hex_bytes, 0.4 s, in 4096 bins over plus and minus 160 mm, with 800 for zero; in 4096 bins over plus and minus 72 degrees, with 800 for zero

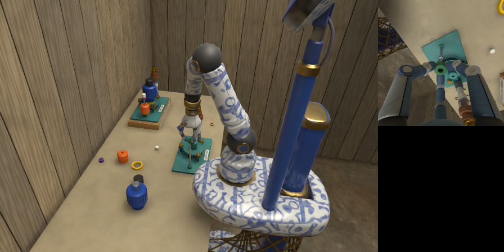R 33 840 1085, 0 100 0, -41 0 91, 20, tips 0 -19 146, 16 9 146, -15 8 146. Base. Camera 1042, 2 57 82, 100 -3 0

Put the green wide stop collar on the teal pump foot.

8107FB86A800800800F61800800800800800800800800800800800800
